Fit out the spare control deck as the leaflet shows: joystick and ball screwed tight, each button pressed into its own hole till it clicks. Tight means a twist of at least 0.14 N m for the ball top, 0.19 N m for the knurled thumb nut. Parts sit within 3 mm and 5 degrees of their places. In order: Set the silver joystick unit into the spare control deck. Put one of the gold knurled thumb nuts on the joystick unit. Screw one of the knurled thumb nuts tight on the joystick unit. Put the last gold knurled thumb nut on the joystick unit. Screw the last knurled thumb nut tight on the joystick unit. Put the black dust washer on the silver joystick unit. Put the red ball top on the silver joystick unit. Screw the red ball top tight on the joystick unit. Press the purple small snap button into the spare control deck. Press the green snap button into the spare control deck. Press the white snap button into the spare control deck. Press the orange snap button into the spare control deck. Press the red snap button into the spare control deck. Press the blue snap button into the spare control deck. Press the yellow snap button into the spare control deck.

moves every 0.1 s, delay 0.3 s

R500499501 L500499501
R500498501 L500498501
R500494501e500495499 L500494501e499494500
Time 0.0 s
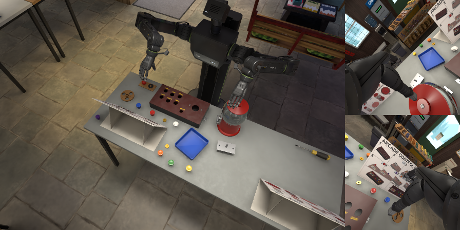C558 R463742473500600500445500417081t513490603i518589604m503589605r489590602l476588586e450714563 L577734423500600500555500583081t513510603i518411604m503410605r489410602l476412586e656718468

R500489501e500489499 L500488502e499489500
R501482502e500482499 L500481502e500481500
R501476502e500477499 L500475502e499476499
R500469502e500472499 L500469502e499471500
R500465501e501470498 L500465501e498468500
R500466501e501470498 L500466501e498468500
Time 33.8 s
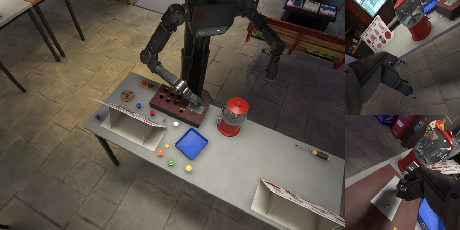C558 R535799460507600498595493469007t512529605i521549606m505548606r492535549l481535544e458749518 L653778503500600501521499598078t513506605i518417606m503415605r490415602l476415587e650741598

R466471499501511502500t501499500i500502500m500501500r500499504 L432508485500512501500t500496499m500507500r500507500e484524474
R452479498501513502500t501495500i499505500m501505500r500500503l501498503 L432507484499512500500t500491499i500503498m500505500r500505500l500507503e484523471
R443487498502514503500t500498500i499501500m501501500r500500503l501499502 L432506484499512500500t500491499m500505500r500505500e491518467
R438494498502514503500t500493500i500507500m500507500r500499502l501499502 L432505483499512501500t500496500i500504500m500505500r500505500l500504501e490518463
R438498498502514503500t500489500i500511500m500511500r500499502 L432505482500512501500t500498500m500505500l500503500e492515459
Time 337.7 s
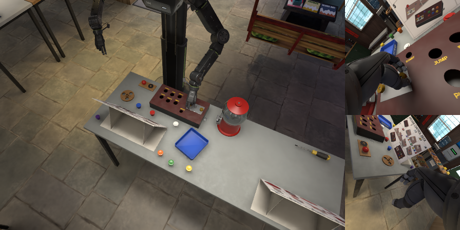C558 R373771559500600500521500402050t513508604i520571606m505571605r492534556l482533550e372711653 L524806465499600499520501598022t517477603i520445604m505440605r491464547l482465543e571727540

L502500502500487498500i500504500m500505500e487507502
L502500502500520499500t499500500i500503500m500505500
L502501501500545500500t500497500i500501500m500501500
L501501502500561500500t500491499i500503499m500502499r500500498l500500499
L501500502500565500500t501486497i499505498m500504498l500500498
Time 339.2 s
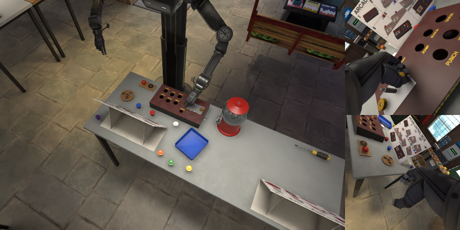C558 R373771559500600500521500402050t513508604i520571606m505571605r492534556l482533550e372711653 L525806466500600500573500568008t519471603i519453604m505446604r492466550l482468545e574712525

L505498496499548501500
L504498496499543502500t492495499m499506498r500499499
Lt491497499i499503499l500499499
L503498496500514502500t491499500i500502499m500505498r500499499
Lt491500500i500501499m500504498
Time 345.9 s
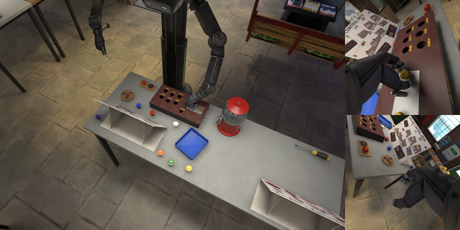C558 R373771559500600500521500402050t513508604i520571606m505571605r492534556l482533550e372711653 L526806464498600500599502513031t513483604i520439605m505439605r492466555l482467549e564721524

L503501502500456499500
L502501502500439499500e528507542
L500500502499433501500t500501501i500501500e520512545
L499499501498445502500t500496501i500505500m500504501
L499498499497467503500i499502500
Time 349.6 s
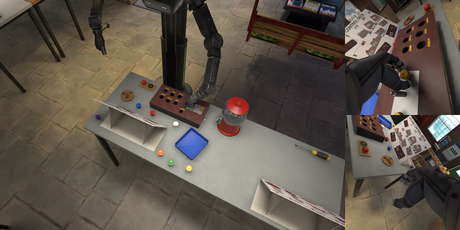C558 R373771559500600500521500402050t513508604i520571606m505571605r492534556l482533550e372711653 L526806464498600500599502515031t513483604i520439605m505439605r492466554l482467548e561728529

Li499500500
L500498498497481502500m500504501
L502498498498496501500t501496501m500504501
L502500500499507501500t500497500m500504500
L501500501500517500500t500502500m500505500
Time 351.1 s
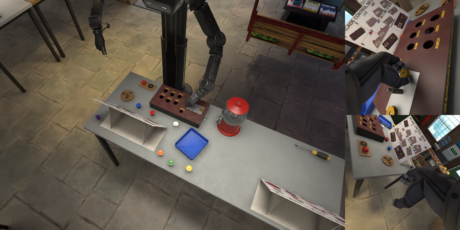C558 R374771558500600500521500402050t513508604i520571606m505571605r492534556l482533550e372711653 L527806464499600499595501532016t515474604i520444604m505447605r492466553l482467548e564729534

Lm501515493r500500498l500500498
hold
hold
L499498501500500500500t500481493i499507498m501509496
Lt500497499i500501500m500502499
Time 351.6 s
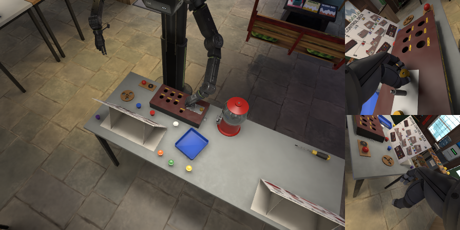C558 R374771558500600500521500402050t513508604i520571606m505571605r492534556l482533550e372711653 L527806464498600500599502513016t515475604i520444604m503448605r492466550l482467545e560728529

Lt500501500i500499500m500499500r500500501l500500501
Lt500501500i500498500m500499500
Lt500501500i500498500m500498500
Lt500501500i500497500m500497500
L500500501t499505500i500495501m500493500r500500502l500500501
Lt499505500m501493500
Lt498504500i500498501l500500501
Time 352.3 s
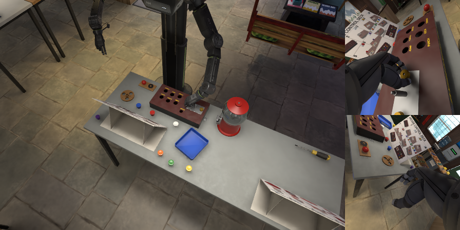C558 R373771559500600500521500402050t513508604i520571606m505571605r492534556l482533550e372711653 L527806464498600500599502512021t515478605i520442604m503447605r492466550l482467545e560728529

Lt499501500i500501500m502498500r500500502l500500501
L501500501500491500500l500500501
L501500501500470499500l500500501
L502500501500449499500r499500502l500500501
L501500503500436500500l500500501e528506542
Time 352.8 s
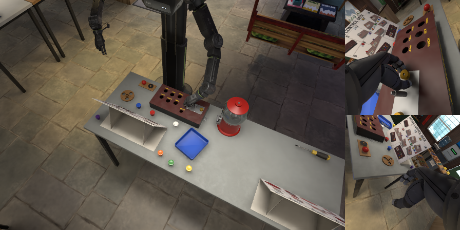C558 R373771559500600500521500402050t513508604i520571606m505571605r492534556l482533550e372711653 L526806464498600500599502513032t513483605i520438606m504439605r492466552l482467546e560728529

L499499503499436502500t500497500i500503500m500503500r500500502l500500503e515514544
L499499501497454503500t500495500i500501500m500504501
L500499498497475503500t500495500
L502499497498493501500t500495500m500505500
L501499499499504500500t500496500m500506500
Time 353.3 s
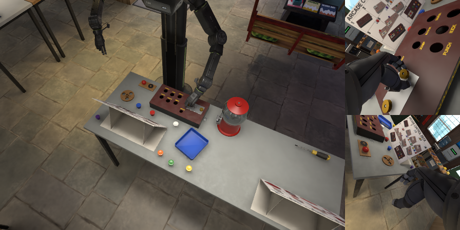C558 R373771559500600500521500402050t513508604i520571606m505571605r492534556l482533550e372711653 L527806465501600501576499565031t512482605i521437606m505440605r492466555l482467548e568730540

L500500501500514500500t500500499m500506500
L500500501500523500500t499501500m500506500
L501500501500530500500t500492498i499504499m500503498
L501500501500534500500t501479494i499510498m499508496r500500498l500500498
L501499501500535501500t503468487i498515496m499512493l501500498
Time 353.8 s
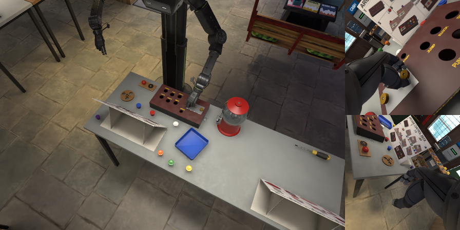C558 R373771559500600500521500402050t513508604i520571606m505571605r492534556l482533550e372711653 L526806465499600499565501576023t513478605i520439605m506446606r492466555l482467550e569731544

L499499501500536501500t502469486i499513496m499515492r500500497
L499499501500536501500m500516492l501500498
L499499501500534501500i498513496r500500498
L499499501500525501500r500500498l500500498
Lr500500498l500500498
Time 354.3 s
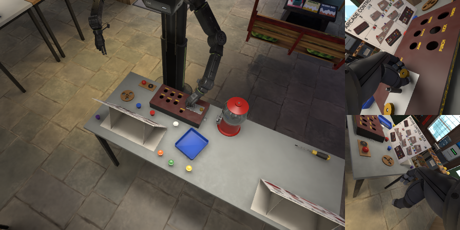C558 R374771559500600500521500402050t513508604i520571606m505571605r492534556l482533550e372711653 L527806465499600499590501543016t515474604i520444604m504447605r492466553l482467548e566729536

hold
Lr500500498l500500498
hold
L499499502
Lt500477491i499509497m499512494r500499499
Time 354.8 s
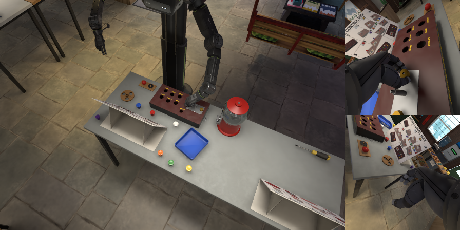C558 R374771558500600500521500402050t513508604i520571606m505571605r492534556l482533550e372711653 L527806464498600500599502513016t515475604i519444604m505447605r492467550l482467546e560728529

Lt500492498i500503499m500504498r500499500
Lt500501500i500499500m500499500r500500501
Li500498500m501499500l500500501
Lt500501500i500498500m500498500
Lt500501500i500497500m500498500
Lt501502499i500497500m500497499
Lt501502499i500499500m500497500
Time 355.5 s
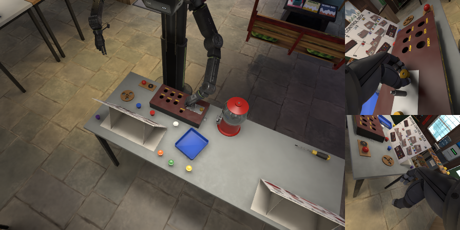C558 R374771559500600500521500402050t513508604i520571606m505571605r492534556l482533550e372711653 L527806464498600500599502513020t514477604i520443605m505446605r492466550l482467544e560728529

Lt499500500i500501501m500499500r499500506l500500505
L501499500500498500500t498498500i500499501m500501500
L501499501500492500500t498495500i500500501m500502500r500500502l500500502
L501500501500475499500t499497500m500501500r500500501l500500501
L501500501500456499500t500501500m500498500
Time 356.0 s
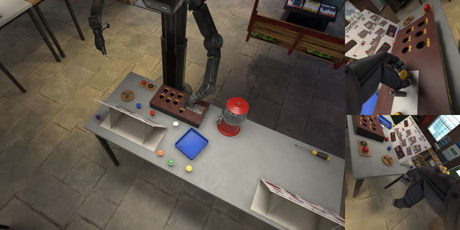C558 R373771559500600500521500402050t513508604i520571606m505571605r492534556l482533550e372711653 L526806465498600500599502513026t515480604i520440605m505442605r492467551l482467546e560729529

L500500502500442499500t500503500m500497500
L499500503499436501500t500504500e521508540
L496499502498433502500t500504501m500498501
L497498499497432502500i499502499m500499501
L500498497497429502500i498503499
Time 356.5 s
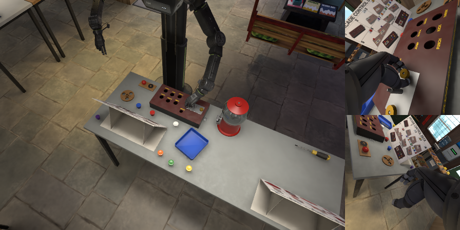C558 R373771559500600500521500402050t513508604i520571606m505571605r492534556l482533550e372711653 L527806465501600501588499547025t512478604i520439606m505442605r492467555l482467550e566729536

L505499497497427500500t501501500
L506500500498426499500t501500500
L505500502499429498500t501496500i500502500m500502500e425528517
L505501504499447498500t500497500i501500500m500501500e452513504
L503500502499473498500t500493499i500502500m500504499r500499499l500500499
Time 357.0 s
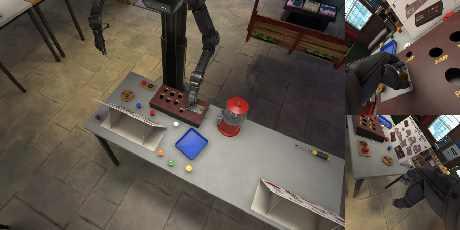C558 R373771559500600500521500402050t513508604i520571606m505571605r492534556l482533550e372711653 L525806464499600500520500598029t512482605i519441605m505440605r492467555l482467550e557742554

L502499500499507499500t501488497i500505499m500506498r500500498l500500498
L502500500499536499500t500496500i500504500m500504500r500500501l500500501
L502499500499556500500t500501500i500504500m500499500r500500501
L501499500500566500500t499499499i500499500m500499500l500500501
L501500501500566501500t499492498i500501500m500503499r500500499l500500499
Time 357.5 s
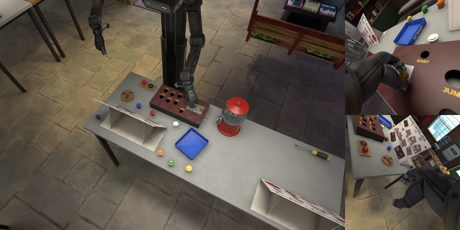C558 R373771559500600500521500402050t513508604i520571606m505571605r492534556l482533550e372711653 L525806465500600499462501593021t513477604i520444605m505444605r492466554l482467549e540748558

L503500501501563501500t500486497i499503499m500506499r500500497l501500498
L506500501501558501500t501485496i499505498m500506498l501500498
L510500499500554500500t501485496i499505499m500505498l501499498
L511499497500552500500t499487496i500503499m500505498r500500498l501500498
L509498496499555501500t496491497m500507498r500500498l500500498
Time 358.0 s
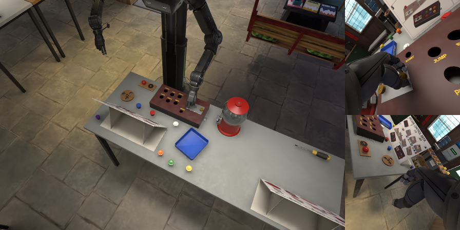C558 R373771559500600500521500402050t513508604i520571606m505571605r492534556l482533550e372711653 L524806465500600499539501592018t513477604i519447605m505446604r492466554l482467549e566735547

L505498496499561502500t495491497m499506498r500500498l500500498
L503497496499553503500r500500498l500500498
Lr500500498
L502497496499518503500
Li499504499m500507498r500499498l500499499
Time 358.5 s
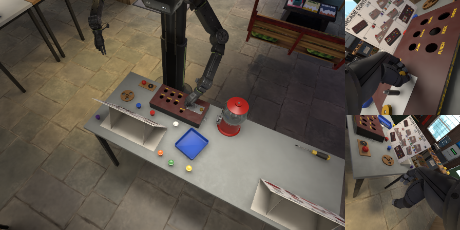C558 R373771559500600500521500402050t513508604i520571606m505571605r492534556l482533550e372711653 L526806466501600500591499542010t522469603i519449604m506445604r492467551l482467546e568724532

hold
hold
L502498496
hold
Lt492493498i500504499m500507498r500499499l500499499
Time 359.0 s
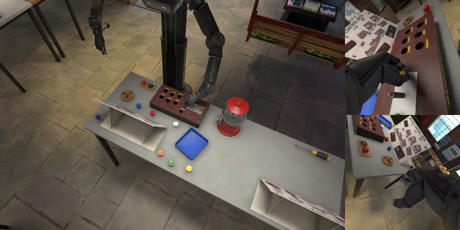C558 R373771559500600500521500402050t513508604i520571606m505571605r492534556l482533550e372711653 L526806466498600500599502513008t523468602i519449604m505446605r492466548l482466544e562725528

Lt492496499i500502500m500505499r500499500l500499500
Lt491504501i500496501m500499500r500500502l500500501
Lt490512502i500491501m500494500r500501504l501502505
Lt492514502i500491501m500493500r500501507l500501503
L501499498500500500500t490511501i500493500m500494500l500501502
Lt495506500i500497500m500497500l500500501
L500499502t497501500
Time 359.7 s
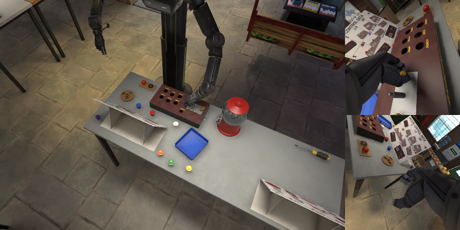C558 R373771559500600500521500402050t513508604i520571606m505571605r492534556l482533550e372711653 L526806465498600500599502513017t521474604i519445605m505444605r492466550l482466545e562725527

L500499502500499500500t500499500m500501500l500500501
L501500501500483499500l500500501
L501501500500461499500l500500501
L501500501500446499500l500500502
L500500503499442501500e531492524
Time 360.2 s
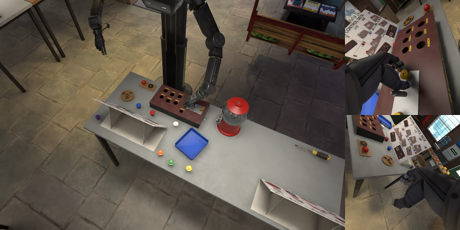C558 R373771559500600500521500402050t513508604i520571606m505571605r492534556l482533550e372711653 L526806464498600500599502513032t512483605i520439605m505438605r492466555l482467548e562725527

L498499504498444502500t502499500i500501500e520501526
L498499502498459503500t501495500i499502500m500504501e510506521
L498499499498477503500
L500499497498493502500t501495500m500505500
L501500499499502501500t500496500m500506500
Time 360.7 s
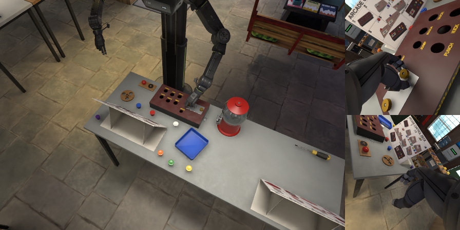C558 R373771559500600500521500402050t513508604i520571606m505571605r492534556l482533550e372711653 L527806465502600500575499566032t512482604i521436606m505439605r492466555l482467550e572723535

L501500500499512500500t499500500m500506500
L501500501500521500500t499500500m500505500
L502500500500528500500t500491498i500506499m500504498
L502500500500533500500t501478493i499512497m500509495r500500498l501500498
L501500501500535501500t503469486i499516495m500514492
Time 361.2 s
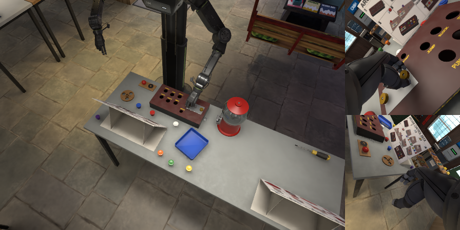C558 R374771559500600500521500402050t513508604i520571606m505571605r492534556l482533550e372711653 L526806465499600499564502577024t513478605i520438606m505446606r492466555l482467550e573723537

L499499501499536501500t501470487i499513496m499515492r500500497
L498499501500536502500i498513496m499517492l500500498
L498499501500535501500i498513496r500500498
L498499501500528501500r500500498l500500498
L498499501500518501500t500471487r500500498l500500498
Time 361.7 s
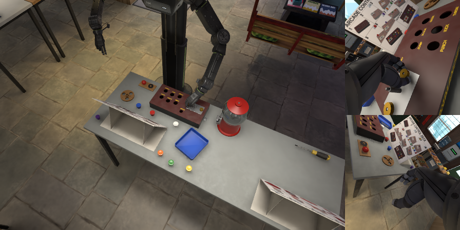C558 R374771559500600500521500402050t513508604i520571606m505571605r492534556l482533550e372711653 L527806465500600499589501545016t515474604i520444605m505447605r492466553l483467548e570723532

hold
L499499502t500470486m499515493r499500498l500499498
hold
hold
Lt500473488i498511496m501514493r500499499l500500499
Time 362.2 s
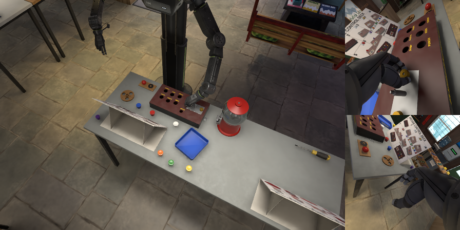C558 R374771558500600500521500402050t513508604i520571606m505571605r492534556l482533550e372711653 L527806464498600500599502514016t515475604i520445604m505448605r492466550l482467545e563725527

Lt500487496i499505498m501506497
Lt501500500i501500500m501500500r500500501l500500501
Lt500501500i501499500m500499500r500501501l500500501
Lt500501500i500498500m500498500
Lt500500499i500497501m499498500
Lt500502499i500495500m499496500
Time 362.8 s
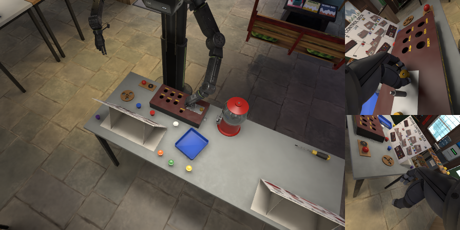C558 R374771559500600500521500402050t513508604i520571606m505571605r492534556l482533550e372711653 L526806465498600500599502513019t515477605i520445604m503447605r492466549l482466544e562725527

Lt499505499i500495500m501494500r500500503l501501502
Lt498505500i500497500m502494500l501501503
Lt498503500l500500503
Lt499500500r500500502l500500502
L501500500500484499500t500499500m501499500
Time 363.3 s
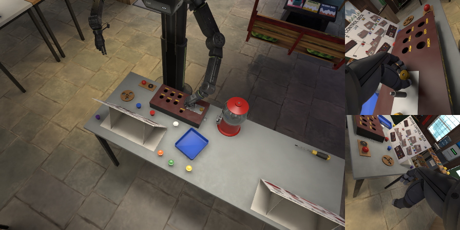C558 R373771559500600500521500402050t513508604i520571606m505571605r492534556l482533550e372711653 L526806465498600500599502513029t514482604i520439605m503442605r492467551l482466546e562725527

L502500500500461498500r500500502l500500501
L502500500499446499500l500500501
L501499502499442500500t500499500m500501500r500500502l500501502
L498499503498445502500t500494500i500502500m500503500r500499500l501500500e519500525
L498499501498458503500t501485497i498509499m500507499r500499498l501500499
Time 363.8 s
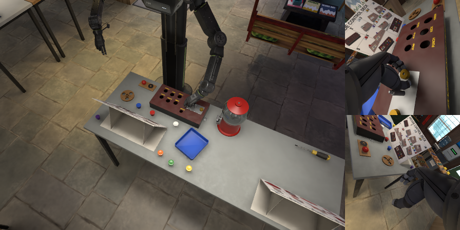C558 R373771559500600500521500402050t513508604i520571606m505571605r492534556l482533550e372711653 L527806464500600500594499533031t513483604i520439605m505439605r492467554l482467548e565725529

L499499499498476503500t502474492i497516497m499512496r500500497l501500498
L501499498498492502500t503472489i496518495m499514495r500500498l500500498
L502499497498501501500t504473489i496519495m499513495r500500498l500500498
L503499497499510500500t503473488m500513495r500500498l500500498
L503499497500520500500i498510497m500514495r500500498
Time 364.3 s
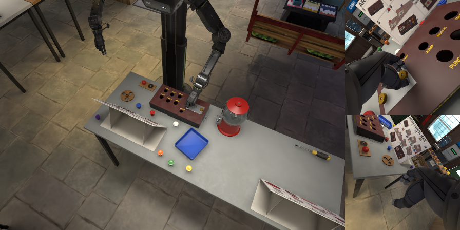C558 R373771559500600500521500402050t513508604i520571606m505571605r492534556l482533550e372711653 L526806466500600500562500579021t512475603i522440605m505444604r492466553l483467548e573724538

L503499497500528500500t499474489r500500498l500499498
L503499497499532500500r500500498
L502499498499534501500t496475488i498511496r500499498l500499498
L501499498499535501500
L501498498499536501500t494476488r500499499
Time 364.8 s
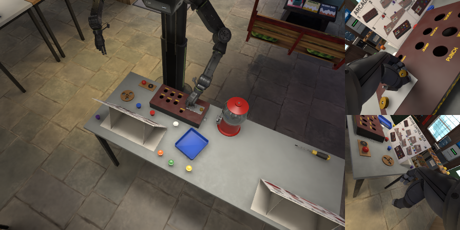C558 R373771559500600500521500402050t513508604i520571606m505571605r492534556l482533550e372711653 L526806465500600500576500565014t518473603i520446604m504445604r492466550l482466545e573722534

L501499497500536501500
L500498497500530501500t493476489i499512496m501514494r500499499l500499499
hold
Lt492476489
L500499498
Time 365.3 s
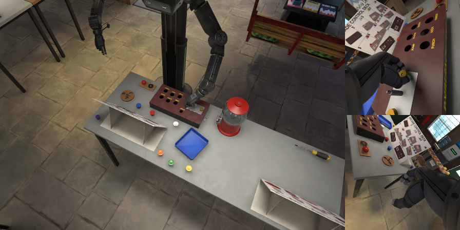C558 R373771559500600500521500402050t513508604i520571606m505571605r492534556l482533550e372711653 L527806465499600500597501525014t518473603i519446604m504445605r492465548l482466543e566724530

Li498510497r499499500
L500499497499501500500
L500499497
hold
Lt497475489i499508497m499514494
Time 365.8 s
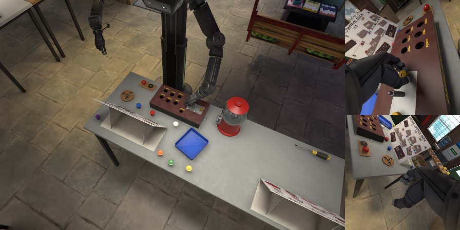C558 R374771559500600500521500402050t513508604i520571606m505571605r492534556l482533550e372711653 L527806465498600500599502513015t514474603i520448604m505444605r492464547l482465543e563725527

Lt497488496i499504499m500507498
Lt500501500i499500500m501500500
Li500499500m500499500
Lt499501500i500498500m500498500
Lt498501500i500498500m500498500
Lt498502500i500497500m500496500
Lm500499500
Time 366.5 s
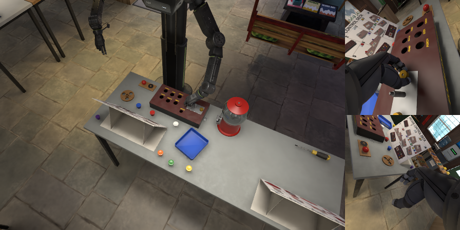C558 R373771559500600500521500402050t513508604i520571606m505571605r492534556l482533550e372711653 L526806465498600500599502512019t516477604i520446605m506444605r491464547l482465543e562725527

Li499499500r500501502l500501502
L500499501500498500500t498497500i499500500m500502500r500502508l501503507
L500499501500496500500t499492499i499503500m499504499r500501504l501502504
L501499501500482500500t499494499m499503499
L501500500500463500500t500498500i501500500m500500499r500500502l500500501
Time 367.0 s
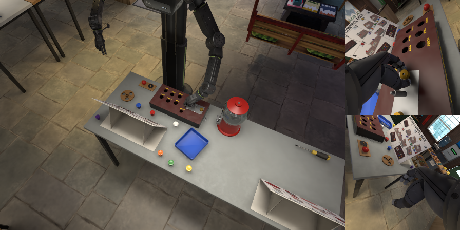C558 R373771559500600500521500402050t513508604i520571606m505571605r492534556l482533550e372711653 L526806464498600500599502512025t514479604i520443605m506441605r491464548l482465543e562725527

L501500501500450500500t500503500i500497500m500497500r500500502e532488519
L500500502499446500500t500504500i500497500m500496501e530485515
L498500503499448502500t501505500r500500501l500500502e521494518
L495499503498450503500
L495499501498449503500t500501500
